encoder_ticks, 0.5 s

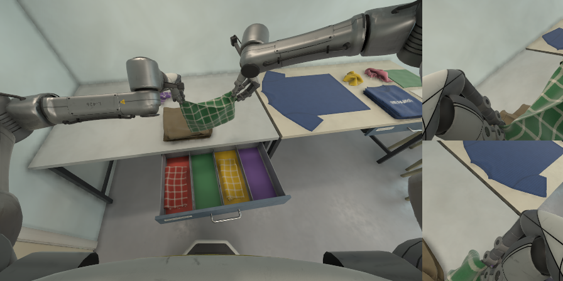R joints 99 50 -99 105 83 -68 145, 699 -108 1146, 2 48 -88, 46 -78 -42, 0, tips 17 42 135, 26 54 136, 6 54 135, -12 51 131. L joints 65 57 -68 125 34 -73 85, 654 121 1155, 16 -12 -98, -98 9 -17, 0, tips 17 -44 135, 25 -54 136, 6 -51 135, -11 -51 132. Torso joints 859. Base. Head 0 52. Camera 133 -2 1551, 62 0 -79, 0 -100 0
3173,2614,917,3238,2988,1279,3693,0,17,42,135,26,54,136,6,54,135,-12,51,131,2782,2697,1275,3470,2433,1220,3010,0,17,-44,135,25,-54,136,6,-51,135,-11,-51,132,859,0,0,2048,2047,2635

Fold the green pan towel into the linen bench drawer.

3175,2614,917,3240,2987,1278,3695,0,19,62,127,21,41,130,6,50,132,-12,52,132,2782,2699,1276,3472,2432,1220,3011,0,19,-63,127,22,-42,131,6,-46,132,-11,-51,132,859,26,-78,2102,2047,2635
